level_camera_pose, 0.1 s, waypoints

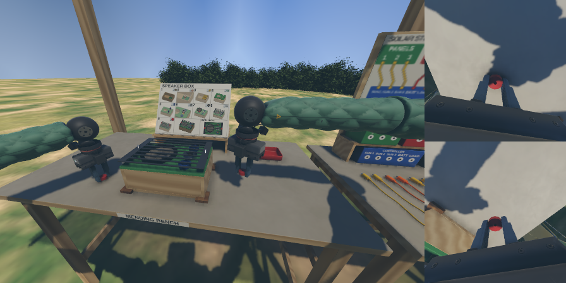R 108 302 406, 0 100 0, 76 0 -65, 27. L -456 381 474, 0 100 0, 43 0 90, 27. Camera 397, 0 42 91, 100 0 0
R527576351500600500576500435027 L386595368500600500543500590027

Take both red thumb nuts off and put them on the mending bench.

R534583349500600500552500415015 L386595368500600501542499591015
